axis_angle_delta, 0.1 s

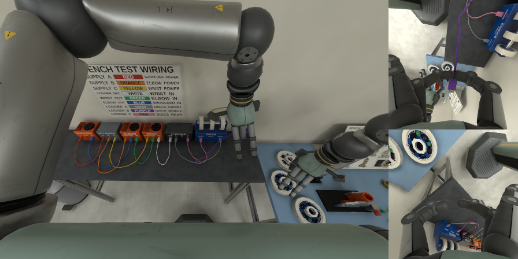R 335 -404 163, 5 17 -98, -80 59 6, 15, tips 0 -17 129, 23 100 132, 0 15 130, -23 103 129. L 409 -157 331, -4 -18 -98, 100 8 -5, 0, tips 0 11 128, 23 -101 130, 0 -7 130, -23 -96 135. Base. Head 0 51. Camera 130 -4 702, 63 0 -78, 0 -100 0

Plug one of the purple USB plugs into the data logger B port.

right position: 0.0 0.1 0.0; thumb: 0.0 0.0 0.0; index: 0.0 0.4 -0.4; middle: 0.0 0.0 0.0; ring: 0.0 0.0 0.0
left position: 1.4 2.9 0.0; thumb: 0.0 -0.2 -0.1; index: 0.0 -0.3 -0.3; middle: 0.0 0.3 -0.2; ring: 0.0 -0.5 -0.4
base: 0.0 0.0 0.0
head: 0.1 -0.1
